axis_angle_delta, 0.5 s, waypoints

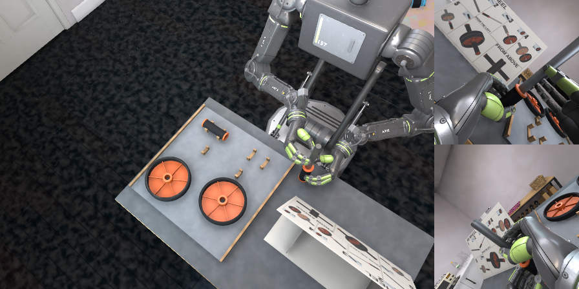R 475 151 182, 30 95 -3, 95 -30 7, 13, tips 15 32 124, 21 61 125, 3 60 124, -12 59 121, -28 58 109. L 474 157 67, 70 -70 -14, -71 -70 -1, 26, tips 16 -26 124, 21 -66 125, 5 -67 125, -12 -66 122, -28 -63 109. Base. Camera 941 250 1156, -30 -34 -89, -62 78 -8

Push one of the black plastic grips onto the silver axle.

right position: -0.1 -0.1 -0.6; rotation: -0.35 -0.77 -0.54 0.1; gripper: 0.0; thumb: -0.1 3.2 -1.5; index: -0.1 -1.6 -0.6; middle: 0.1 -1.3 -0.7; ring: 0.0 -0.2 -0.1; little: 0.0 0.0 0.0
left position: 0.0 0.0 0.0; rotation: 0.25 0.95 -0.17 0.1; gripper: 1.1; thumb: 0.2 -3.3 -1.3; index: -0.1 2.0 -0.7; middle: 0.0 1.0 -0.4; ring: 0.1 0.5 -0.1; little: 0.0 0.0 0.0
base: 0.0 0.0 0.0
